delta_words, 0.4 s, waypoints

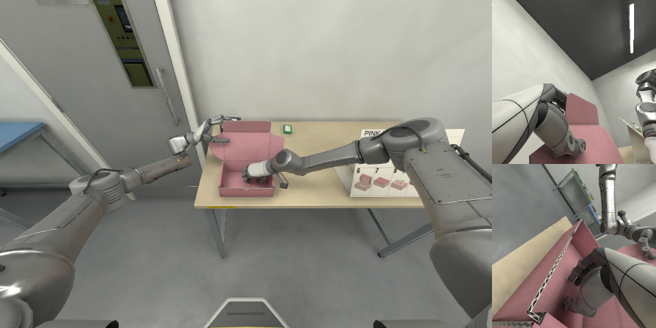R 36 616 503, -5 93 35, -100 -7 4, 30, tips 15 28 134, 25 74 135, 6 74 135, -11 74 131. L -78 415 603, 95 29 5, -27 92 -29, 62, tips 13 -18 134, 23 -96 136, 6 -96 135, -12 -101 131. Base. Head 0 45. Camera 637, 0 71 71, 100 0 0

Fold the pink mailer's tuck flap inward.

R down 7 near 1 tipaway 0 open 1t500501500i501502501m500500499 L down 9 near 10 tipaway 15 cw 5 tipleft 3 close 26t500488498i501514499m500512500r500509500 B500500500
